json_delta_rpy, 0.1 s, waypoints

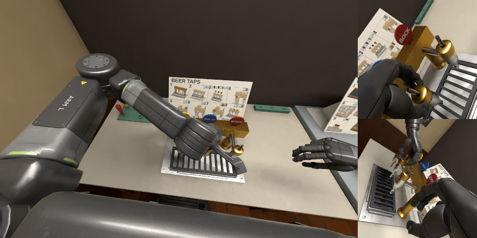R 252 -387 222, 14 38 -91, 31 86 40, 26, tips 15 26 124, 24 67 126, 7 68 126, -10 40 66, -21 39 60. L 280 -84 198, 0 1 -100, -83 56 1, 30, tips 16 -24 124, 24 -70 125, 6 -69 125, -10 -40 61, -21 -40 55. Base. Head 7 52. Camera 75 6 627, 60 8 -80, 12 -99 0

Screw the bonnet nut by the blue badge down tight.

{"right": {"position": {"x": -0.3, "y": -0.8, "z": 0.0}, "grip": 0.28, "thumb": {"thumb_x": -0.1, "thumb_y": -0.7, "thumb_z": 0.0}, "index": {"index_x": 0.0, "index_y": -0.6, "index_z": 0.0}, "middle": {"middle_x": 0.0, "middle_y": 0.1, "middle_z": 0.0}, "ring": {"ring_x": 0.0, "ring_y": 0.0, "ring_z": -0.1}, "little": {"little_x": 0.2, "little_y": -0.1, "little_z": 0.0}}, "left": {"position": {"x": -0.8, "y": -0.5, "z": 1.2}, "rotation": {"roll": -0.4, "pitch": 0.0, "yaw": -22.9}, "grip": 0.16, "thumb": {"thumb_x": -0.3, "thumb_y": -6.6, "thumb_z": -1.3}, "index": {"index_x": -0.4, "index_y": 3.7, "index_z": -0.2}, "middle": {"middle_x": 0.1, "middle_y": 3.6, "middle_z": -1.1}, "ring": {"ring_x": 0.0, "ring_y": -0.6, "ring_z": -2.7}, "little": {"little_x": 0.0, "little_y": -1.0, "little_z": -2.0}}, "base": {"forward": -0.1, "left": 0.1, "turn_left": 0.0}, "head": {"pan": -0.1, "tilt": 0.0}}
